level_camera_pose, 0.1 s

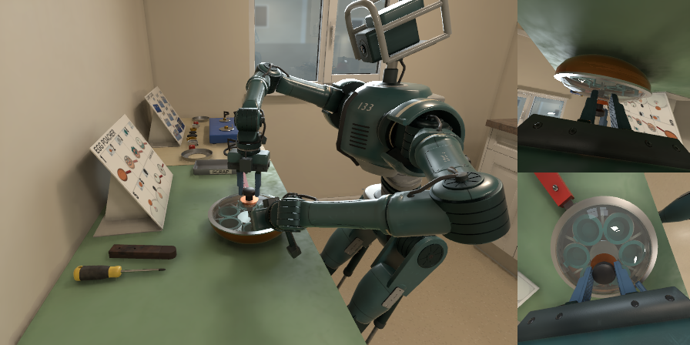R -28 397 817, 0 100 0, 98 0 -20, 37. L 8 432 723, -29 52 80, -94 0 -34, 22. Base. Camera 514, 0 38 92, 100 0 0
R493599454500600500598500480037 L502608431471552580406500466022 B500500500

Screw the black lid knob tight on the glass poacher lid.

R493600454500600500578500437030 L502610431471553580406500466022
